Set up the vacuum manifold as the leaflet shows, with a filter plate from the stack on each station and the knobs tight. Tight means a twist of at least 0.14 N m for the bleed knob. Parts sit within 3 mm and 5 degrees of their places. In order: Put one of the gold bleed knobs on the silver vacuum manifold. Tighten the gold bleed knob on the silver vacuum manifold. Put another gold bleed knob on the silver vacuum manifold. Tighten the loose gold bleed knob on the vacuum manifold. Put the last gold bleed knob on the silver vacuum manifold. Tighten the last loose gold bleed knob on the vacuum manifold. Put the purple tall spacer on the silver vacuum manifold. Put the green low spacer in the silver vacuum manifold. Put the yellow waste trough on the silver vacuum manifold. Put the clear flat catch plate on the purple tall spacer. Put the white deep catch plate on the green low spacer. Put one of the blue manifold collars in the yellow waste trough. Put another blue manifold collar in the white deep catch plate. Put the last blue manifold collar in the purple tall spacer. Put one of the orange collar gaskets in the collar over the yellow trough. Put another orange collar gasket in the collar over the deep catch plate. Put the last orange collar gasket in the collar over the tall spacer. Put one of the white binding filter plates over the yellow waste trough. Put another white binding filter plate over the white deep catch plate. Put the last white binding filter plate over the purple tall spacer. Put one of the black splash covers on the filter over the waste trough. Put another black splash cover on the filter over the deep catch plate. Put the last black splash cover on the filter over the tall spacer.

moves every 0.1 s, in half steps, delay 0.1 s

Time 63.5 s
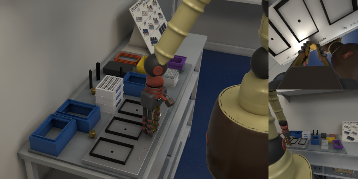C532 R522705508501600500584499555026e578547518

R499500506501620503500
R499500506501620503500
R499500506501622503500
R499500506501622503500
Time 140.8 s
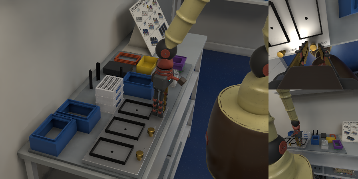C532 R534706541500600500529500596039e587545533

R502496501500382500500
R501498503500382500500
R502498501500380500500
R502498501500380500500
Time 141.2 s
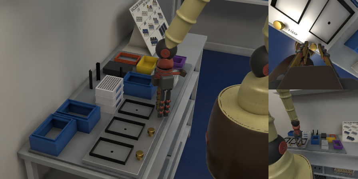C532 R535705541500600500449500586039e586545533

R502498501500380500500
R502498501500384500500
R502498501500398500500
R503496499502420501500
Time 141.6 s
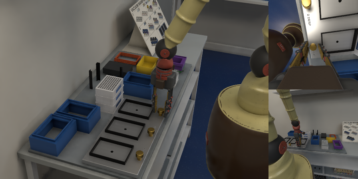C532 R535706541500600500402500521039e586546533

R503496499502452501500
hold
hold
R501498503498500499482
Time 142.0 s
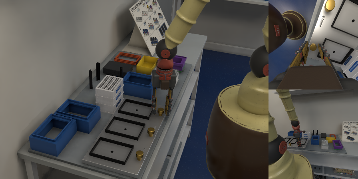C532 R536705542500600501400500492039e587545533

hold
hold
hold
hold
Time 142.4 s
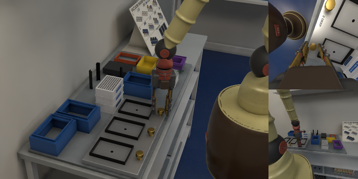C532 R535706542500600500400500492038e586545533

hold
hold
hold
hold
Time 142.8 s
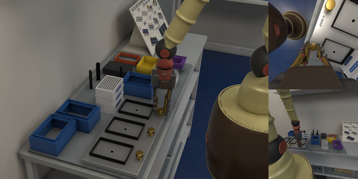C532 R536706542500600500400500492026e586545533

hold
R502498501499530502500
R502498501499562502500
R502496501500592500500
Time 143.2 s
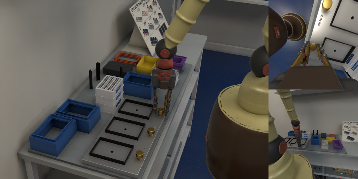C532 R535706542500600500401500512026e586545533

R501496503502608501500
R502496501500618500500
R502496501500620500500
R502496501499618502500
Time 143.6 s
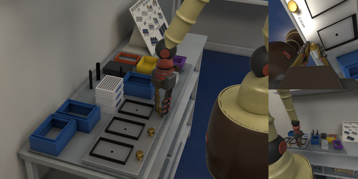C532 R535706541500600500438500579026e586545533

R502496501499618502500
R502496501500620500500
R502496501500620500500
R502496501500620500500
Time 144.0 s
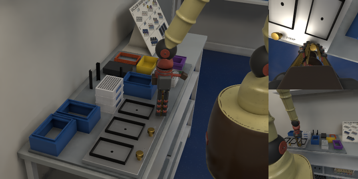C532 R534706541500600500517500599026e586545533

R502496501500620500500
R502494501500620500500
R502494501500618500500
R503494499500618500500
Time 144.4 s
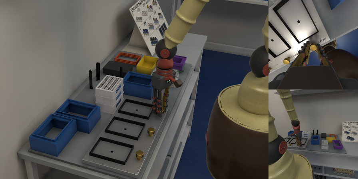C532 R533706542500600500585500553026e586545533

R501494498500620500500
R501494498500620500500
R501494498500620500500
R500494500500620500500
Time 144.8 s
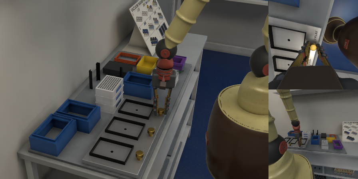C532 R533706543500600500596500473026e586545533

R500494500500620500500
R500494500500618500500
R502494501500616500500
R502494501500602500500
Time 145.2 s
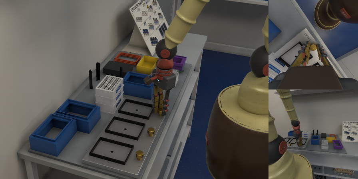C532 R534706543500600500545500411026e586545533

R502494501500582500514
R502494501500548500513
hold
hold
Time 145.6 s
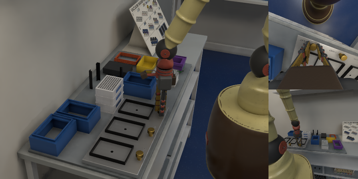C532 R535706543500600500508500400026e586545533

hold
R503498502500500500500
hold
R502498501
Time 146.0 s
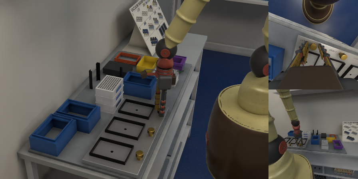C532 R534705543500600500508500400039e586545533

R502498501500496500500
R502496501500470500500
R502498501500440500500
R502498501500410500500
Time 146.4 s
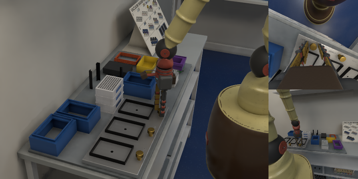C532 R534705543500600500528500404039e586545533

R503498499500392500500
R502496501500384500500
R502496501500382500500
R502498501500380500500
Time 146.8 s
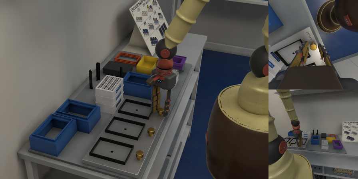C532 R533705543500600500587500451039e586545533

R502498501500380500500
R502498501500380500500
R502496501500382500500
R502496501500382500500
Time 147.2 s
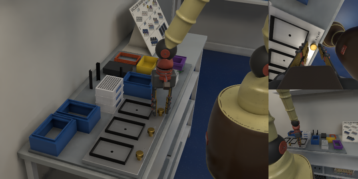C532 R533705542500600500595500533039e586545533

R502496501500382500500
R503498502500380500500
R503498502500380500500
R502498501500380500500
